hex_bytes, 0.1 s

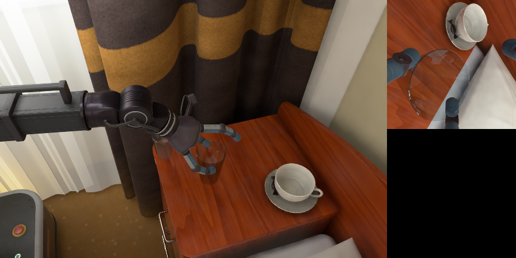R 57 649 506, 71 70 7, 44 -36 -83, 93, tips 0 -48 147, 59 34 147, -40 24 147. Camera 1384, 0 75 67, 100 0 0

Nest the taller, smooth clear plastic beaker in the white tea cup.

800800800800800800743800800800800800800800800800
